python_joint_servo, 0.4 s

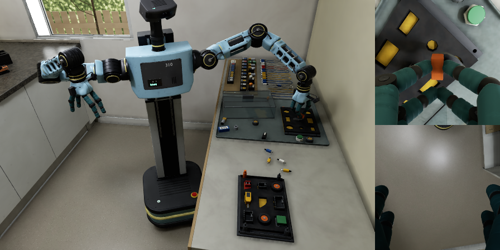R joints 148 83 -116 124 114 -113 -11, 328 -334 319, 0 0 -100, 57 82 0, 112, tips 19 -66 131, 19 66 131, -19 66 131, -19 -66 131. L joints 17 113 -53 82 -62 62 -99, 283 668 106, -2 5 -100, 34 -94 -5, 8, tips 19 12 130, 19 -12 131, -19 -6 128, -19 6 128. Torso joints 679. Base. Camera 1329 -73 881, -81 12 -58, 18 98 -5
right.servo_j([2.588, 1.454, -2.016, 2.156, 1.992, -1.973, -0.198])
right.gripper.move(0.112)
right.move_thumb(0.019, -0.066, 0.131)
right.move_index(0.019, 0.066, 0.131)
right.move_middle(-0.019, 0.066, 0.131)
right.move_ring(-0.019, -0.066, 0.131)
left.servo_j([0.290, 1.977, -0.925, 1.423, -1.090, 1.075, -1.727])
left.gripper.move(0.008)
left.move_thumb(0.019, 0.012, 0.130)
left.move_index(0.019, -0.012, 0.131)
left.move_middle(-0.019, -0.006, 0.128)
left.move_ring(-0.019, 0.006, 0.128)
torso.move(0.679)
base.move(0.000, 0.000, 0.000)

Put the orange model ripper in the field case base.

right.servo_j([2.591, 1.458, -2.014, 2.161, 1.994, -1.976, -0.195])
left.servo_j([0.293, 1.981, -0.931, 1.426, -1.086, 1.072, -1.730])
left.gripper.move(0.000)
left.move_thumb(0.019, 0.001, 0.125)
left.move_index(0.019, 0.007, 0.122)
left.move_middle(-0.019, 0.006, 0.122)
left.move_ring(-0.019, -0.006, 0.122)
base.move(0.107, -0.042, 0.094)
